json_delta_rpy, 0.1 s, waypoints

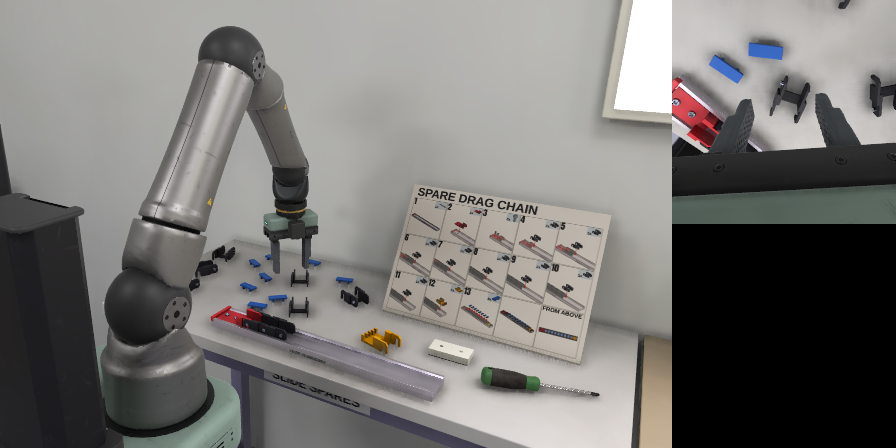R 515 70 102, 0 0 -100, 81 -59 0, 58. Base. Camera -469 -567 603, 83 45 -32, 48 -88 2

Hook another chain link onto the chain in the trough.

{"arm": {"position": {"x": 28.0, "y": 10.8, "z": 0.0}, "rotation": {"roll": 0.0, "pitch": 0.0, "yaw": -8.5}}, "base": {"forward": 0.0, "left": -0.5, "turn_left": 0.0}}
